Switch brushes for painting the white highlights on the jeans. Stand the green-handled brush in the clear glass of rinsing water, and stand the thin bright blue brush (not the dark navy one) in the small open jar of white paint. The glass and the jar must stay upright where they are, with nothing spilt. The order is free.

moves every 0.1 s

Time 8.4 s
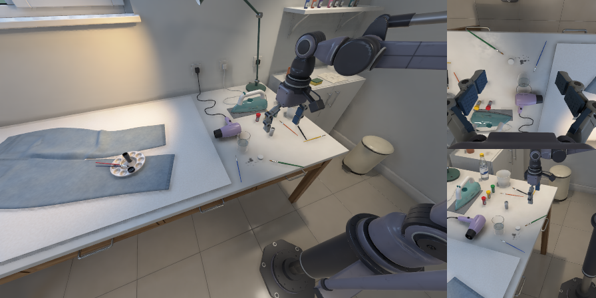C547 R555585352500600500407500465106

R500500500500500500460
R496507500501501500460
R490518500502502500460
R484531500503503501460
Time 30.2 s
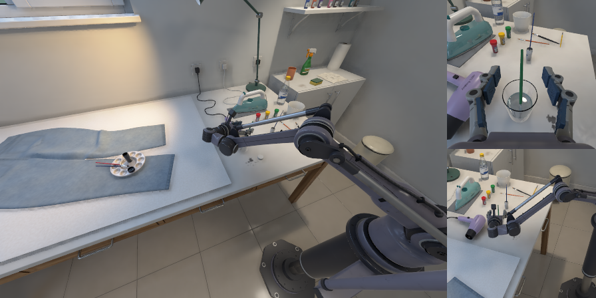C547 R531621399572532562565499424078

R473467476500500500529
R474466476
R478471479
R483478485
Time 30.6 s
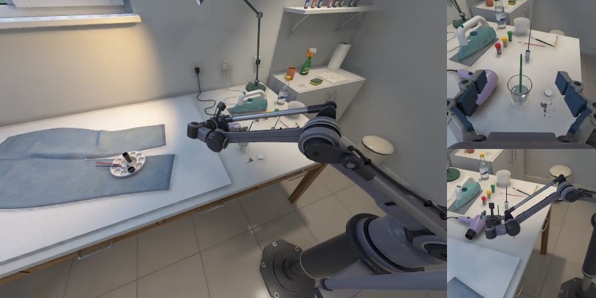C547 R520608389572532562565499424106

R490487492
hold
hold
hold
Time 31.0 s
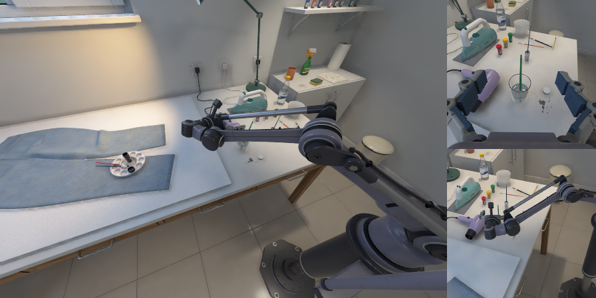C547 R518604387572532562565499424106

hold
R500500500
hold
hold
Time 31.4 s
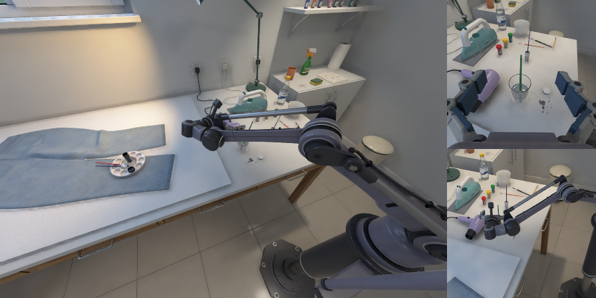C547 R518604387572532562565499424106

hold
hold
hold
hold
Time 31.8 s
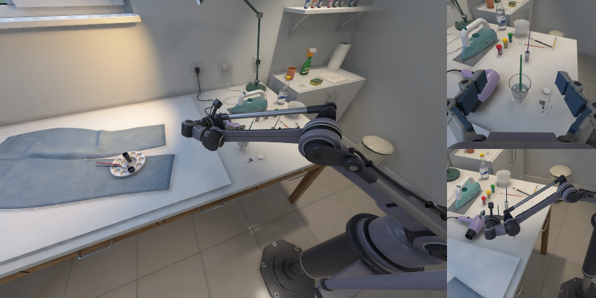C547 R518604387572532562565499424106

hold
hold
hold
hold
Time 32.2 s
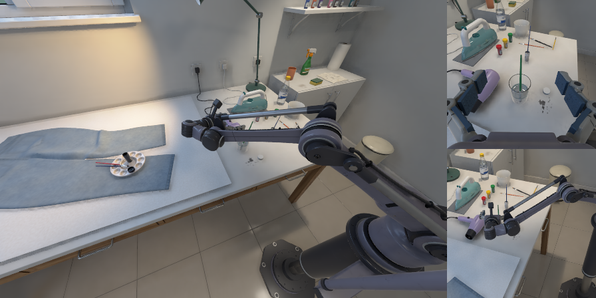C547 R518604387572532562565499424106

hold
hold
hold
hold
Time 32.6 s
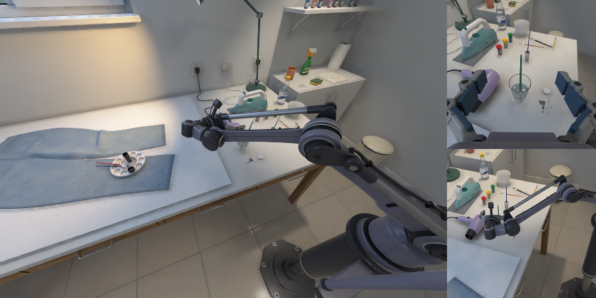C547 R518604387572532562565499424106

done
